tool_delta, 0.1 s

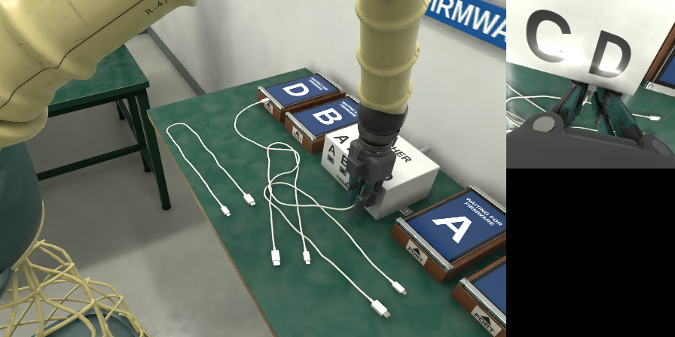R 240 626 594, 2 100 1, 47 0 -88, 15. Base. Camera 1503, 0 67 74, 100 0 0

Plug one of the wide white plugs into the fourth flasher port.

R502499500500500500485 B500500500
